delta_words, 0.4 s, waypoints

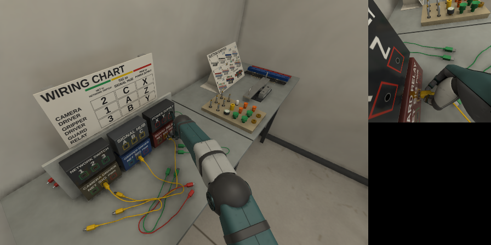R -77 657 634, -71 65 26, 69 58 43, 1, tips 8 37 122, 16 59 126, 6 46 62. Base. Head 46 41. Camera 708, 0 66 75, 100 0 0

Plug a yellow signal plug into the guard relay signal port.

R right 0 tipaway 0 open 4t500496500i500504500m500500500 B500500500 E500500
